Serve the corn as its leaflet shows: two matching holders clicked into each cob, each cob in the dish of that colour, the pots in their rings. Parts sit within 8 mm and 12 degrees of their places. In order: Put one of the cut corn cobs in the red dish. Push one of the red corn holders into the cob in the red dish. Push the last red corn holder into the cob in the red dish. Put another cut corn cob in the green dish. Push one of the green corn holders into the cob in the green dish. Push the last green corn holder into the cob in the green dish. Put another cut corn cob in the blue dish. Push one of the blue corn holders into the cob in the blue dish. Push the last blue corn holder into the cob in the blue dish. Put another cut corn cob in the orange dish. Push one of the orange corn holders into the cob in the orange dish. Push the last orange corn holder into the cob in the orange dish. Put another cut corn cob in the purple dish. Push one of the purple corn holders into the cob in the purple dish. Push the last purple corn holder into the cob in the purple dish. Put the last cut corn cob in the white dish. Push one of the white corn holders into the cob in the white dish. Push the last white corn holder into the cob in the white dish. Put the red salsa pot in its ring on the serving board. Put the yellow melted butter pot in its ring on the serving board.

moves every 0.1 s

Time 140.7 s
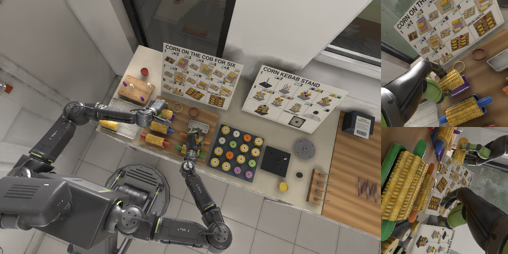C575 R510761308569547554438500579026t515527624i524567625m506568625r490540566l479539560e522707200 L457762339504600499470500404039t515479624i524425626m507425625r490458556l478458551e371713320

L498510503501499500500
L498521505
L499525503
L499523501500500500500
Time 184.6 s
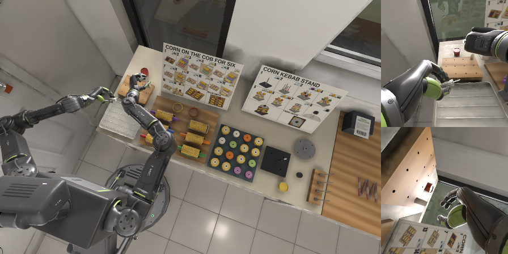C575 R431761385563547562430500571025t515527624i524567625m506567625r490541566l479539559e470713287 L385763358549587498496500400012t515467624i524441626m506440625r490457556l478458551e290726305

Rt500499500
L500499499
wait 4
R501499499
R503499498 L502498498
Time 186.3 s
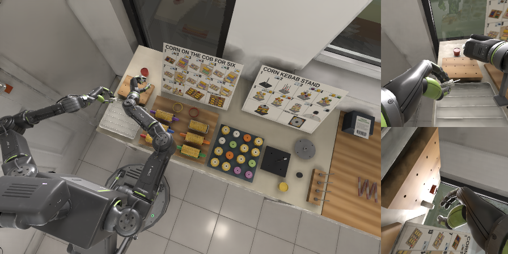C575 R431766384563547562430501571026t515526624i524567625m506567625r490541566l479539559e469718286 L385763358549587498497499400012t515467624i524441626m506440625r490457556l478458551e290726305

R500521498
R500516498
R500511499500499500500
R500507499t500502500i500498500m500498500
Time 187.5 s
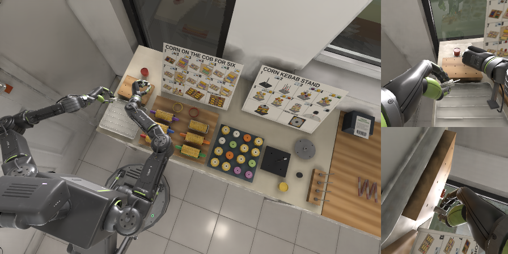C575 R430777384563547562429501571014t515531625i523561625m506559626r490541566l479539559e467724286 L385763358549587498497499400012t515467624i524441626m506440625r490457556l478458551e290726305

Rt500509498i500494499m500498498r500500498l500500498
R501494498t500510497r500500497
R501487498t500508498i499496499l501500497
R501476499m500496498r500500497e505484503
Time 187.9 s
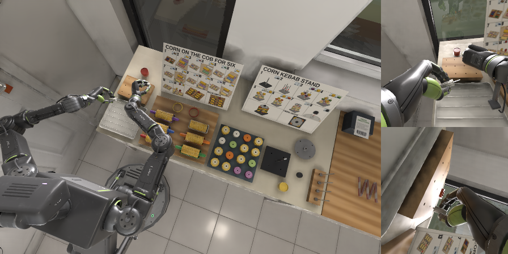C575 R430775384563547562429501571012t515533624i524560626m507560625r490541563l479539557e468722286 L385763358549587498497499400012t515467624i524441626m506440625r490457556l478458551e291726305

R501467499i499495498r500500497l501501498e506480503
R502463497500501502500t501509497i499494498m499494498l500500498e509479501
R504464495499502505500r500500497l500500498e512477499
R509476491498503510500l500500498 L510499495
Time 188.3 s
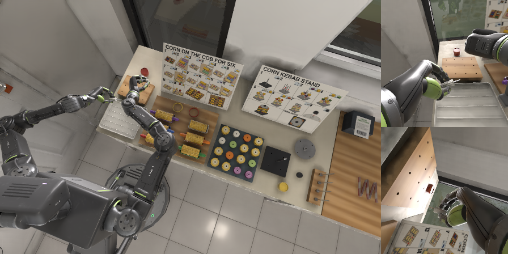C575 R431760383562549561430499572011t515533624i524559625m506559625r490540560l479540554e472713286 L385763358549587498497499400012t515467624i524441626m506440625r490457556l478458551e291726305

R513487488496504514500t501510497r500501497l500501498 L524498490501500500500
R517495485495505517500t501511497l500501498 L538498486
R517498484496505518500r500501498 L546498482e537512518
R517500484496505518500r500501498l500501499 L549498480
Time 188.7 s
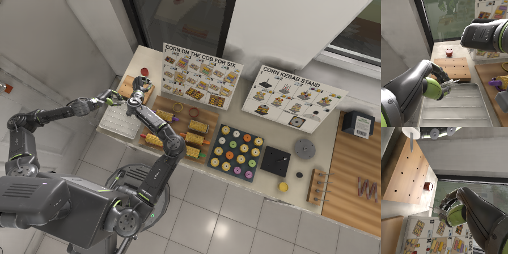C575 R437758378552567553437488577011t515533624i524559625m506559625r490541557l478541552e482712281 L400763353549587498497500400012t515467624i524441626m506440625r490457556l478458551e302731311

R517499484495505518500t501511497l500501499 L549498480
R517500483495505518500r500501499 L544499482
R517500483495506518500i499494498m500494497r500501499 L536499486
R517500484495506518500t501512496 L523499490
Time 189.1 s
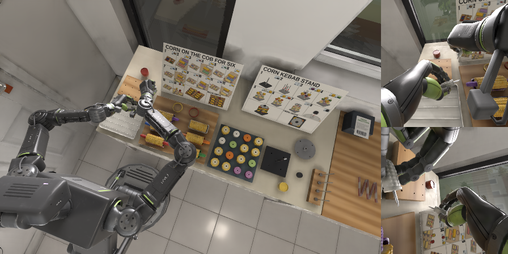C575 R443759372538581545446480582010t515533624i524559625m506559625r490542556l478542551e492713274 L417763347549587499497500400012t515467624i524441626m506440625r490457556l478458551e320736317

R517500484495505518500
R517501484495505518500e519501481
R517500484495505518500e518499481
R518500484495505518500
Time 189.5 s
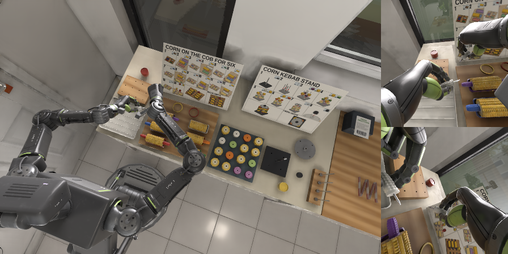C575 R451760364515593534461474588010t515534624i524558625m506559625r490543556l478542551e501714266 L421763346549587499497500400012t515467624i524441626m506440625r490457556l478458551e322737317

R518501484495505518500 L500499499
R518501484495505518500
R517501484495505518500
R517502484495506518500
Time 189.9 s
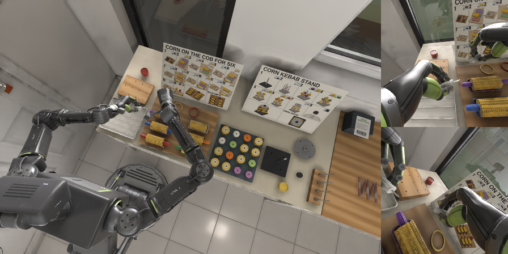C575 R458761357491596526475473593010t515534624i524558625m506559625r490543556l478542551e508715257 L421763346549587499497500400012t515467624i524441626m506440625r490457556l478458551e322737317

R517502484495506517500
R517502483496505517500
R517502483496505518500
R518502483495505518500
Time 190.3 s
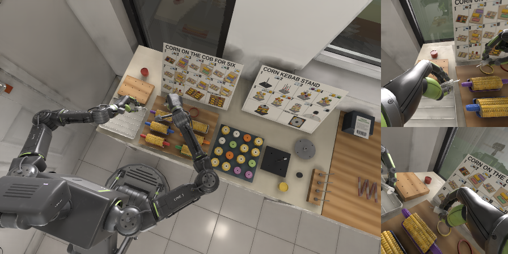C575 R465762350468593520490476596010t515534624i524558625m506559625r490543556l478542551e514716247 L421763346549587499497500400012t515467624i524441626m506440625r490457556l478458551e322737317

R517502484495505518500
R514502486496504516500
R511502488497504513500
R506500493498502507500
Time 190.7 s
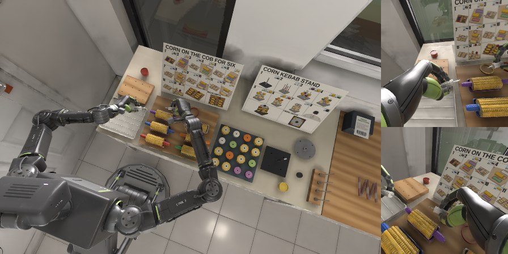C575 R471763345449584517502481598010t515534624i524558625m506559625r490543556l478542551e516719239 L421763346549587499497500400012t515467624i524441626m506440625r490457556l478458551e322737317

R502500497499501503500
hold
hold
hold
Li498509497m500504499
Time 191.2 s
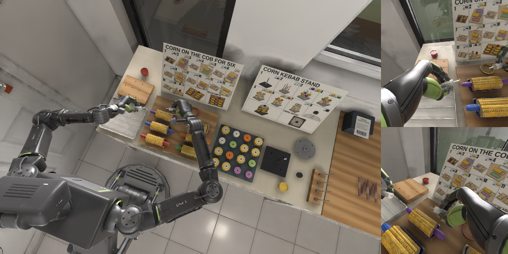C575 R472763344446583517504482598010t515534624i524558625m506559625r490543556l478542551e517720239 L421763346549587499497500400012t515467624i524441626m506440625r490457556l478458551e322737317

R498498499
R497499499 L498499500
R497499500
hold
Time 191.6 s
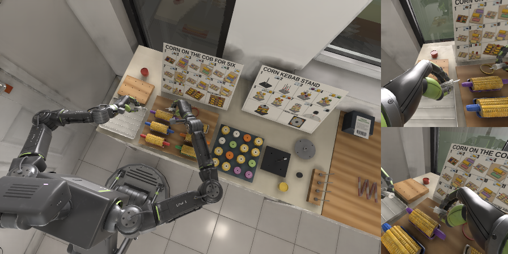C575 R471763344446583517503482598010t515534624i524558625m506559625r490543556l478542551e516720239 L421763346549587499497500400012t515467624i524441626m506440626r490457556l478458551e322737317

hold
hold
B502495493
B507485478
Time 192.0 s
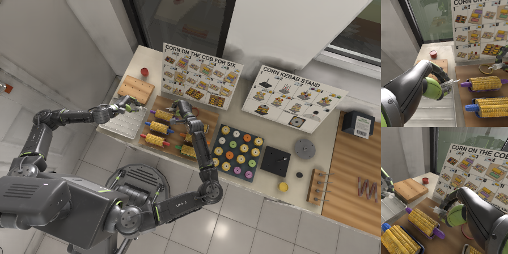C575 R474762343447583518505482598010t515534624i524558625m506559625r490543556l478542551e517720238 L423763346549587498495500400012t515467624i524441626m506440626r490457556l478458551e323737317

B512472461
B516462447
B519457440
B519458440
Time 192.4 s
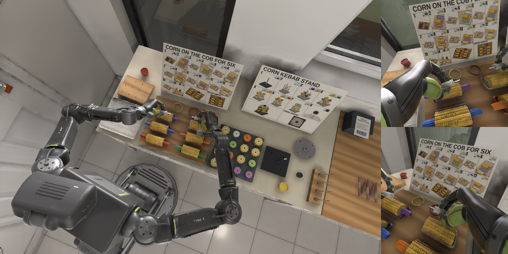C575 R512763329450583526521483596010t515534624i524558625m506559625r490543556l478542551e534720220 L462763339548587490479500402012t515467624i524441626m506440626r490457556l478458551e355737327

B516464448
B511474463
B505487481
hold
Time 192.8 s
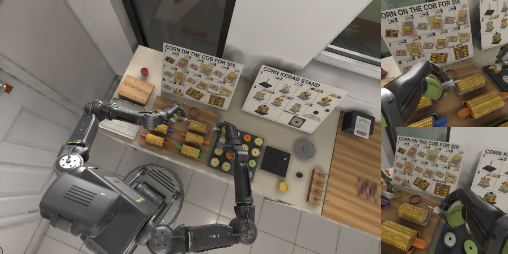C575 R531763317452582531530482594010t515534624i524558625m506559625r490543556l478542551e546719204 L483763332546588486470500404012t515467624i524441626m506440626r490457556l478458551e379737331

hold
hold
R502501499499500500500
R503501498
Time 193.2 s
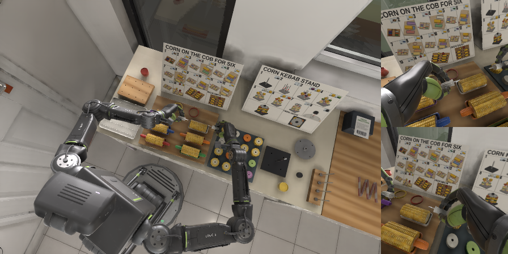C575 R529763318453583530529483594010t515534624i524558625m506559625r490543556l478542551e546720204 L481763333547587486471500404012t515467624i524441626m506440626r490457556l478458551e379737331

hold
hold
hold
hold
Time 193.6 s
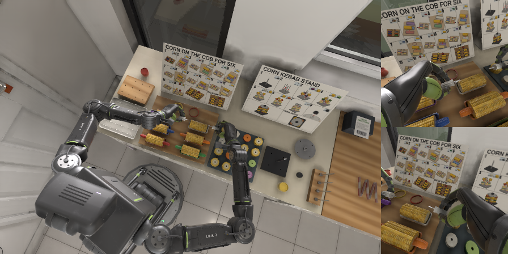C575 R530763318453583530529483594010t515534624i524558625m506559625r490543556l478542551e546719204 L482763333547587486471500404012t515467624i524441626m506440626r490457556l478458551e379737331

R498506499499498496500 L500503499502499504500
R498515498498496493500 L501506499503499509500
R499522498498497495500 L502507499503499510500
R499523499 L501509499504499509500
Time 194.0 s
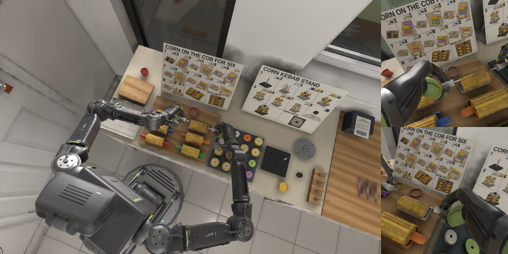C575 R530770317457587526524483596010t515534624i524558625m506559625r490543556l478542551e545721205 L482766333536593490472500404012t515467624i524441626m506440626r490457556l478458551e384736331

R498520500 L500516499503499506500
R498514500 L499521499
R498508499 L498521500
R499504499 L498515500
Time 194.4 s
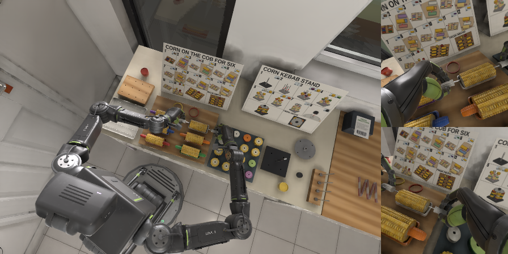C575 R530776317457587526524483596010t515534624i524558625m506559625r490543556l478542551e544725206 L482775333533594491472501404012t515467624i524441626m506440626r490457556l478458551e386739329

R499501500 L499509500m500505498
L499505500
hold
hold
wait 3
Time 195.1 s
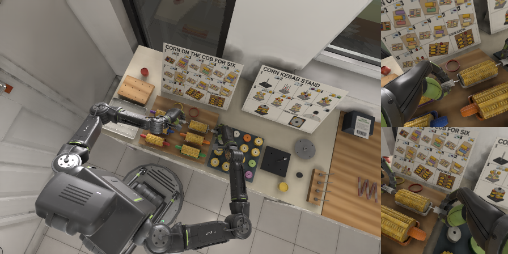C575 R530777317457587526524483595010t515534624i524558625m506559625r490543556l478542551e544725206 L482777333533594492473501404012t515467624i524441626m506440626r490457556l478458551e385740329

R498499500500500501500 L501499499
R496500501501500502500 L503499499
R495500502 L503500498499500499500
R494499501 L503500498499500497500
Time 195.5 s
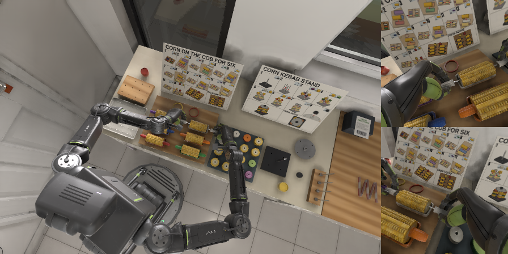C575 R529777318456585527525483595010t515534624i524558625m506559625r490543556l478542551e544726207 L484777332534594491473500404012t515467624i524441626m506440626r490457556l478458551e386740328

R494498501 L502501499498500495500e496501500
R495499501 L500502499498500494500
L500501499
hold
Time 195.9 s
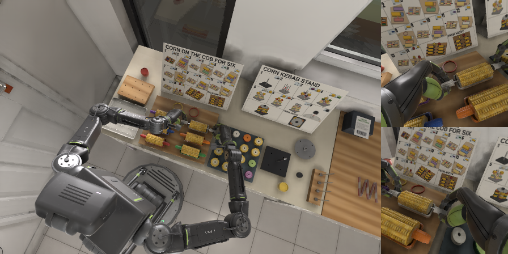C575 R527777318456585527525483595010t515534624i524558625m506559625r490543556l478542551e544726207 L485778332539591489473500404012t515467624i524441626m506440626r490457556l478458551e384741328

hold
hold
R497498500t502516495i498491497m500491496 L501499499499500498500t502482493i498511496m499508496
R495498501t502517495m500490496 L503500499499500497500t503481493
R494499502t502517494i498491497 L504500499t503480493
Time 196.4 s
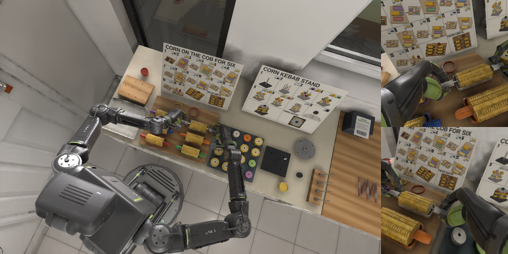C575 R527777318456586527525483595009t515534624i523557625m507559625r490543556l478542551e544725207 L485778332541590489473500404011t514467624i523441626m506441625r490457556l478458551e384742328

R493499503t503521492i498490496m499489495 L504499498t504476491i498513495m500510495
R492499503t504527489i498488495m499487493 L505499498t505472488i498515494m500513494
R492499503i498487495m499486493 L506499498i497516494
R492498503t504528488m498485492 L506499497t505471488
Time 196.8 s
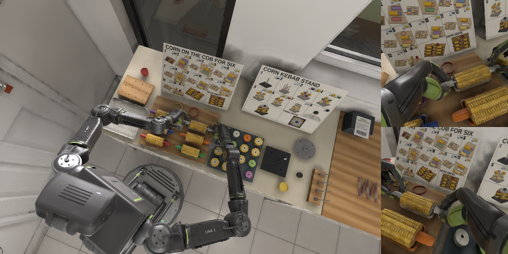C575 R525777319456586527525483595008t515534624i524556625m507558625r490543556l478542551e544725208 L487778332541590489473500404010t514466624i524442625m506441625r490457556l478458551e386742327

R490498503 L507498496t506471488i497515494
R488499503e500498505 L508498495
R488499504t507528488e500498506 L510499495
R487500504e499501506 L510499494
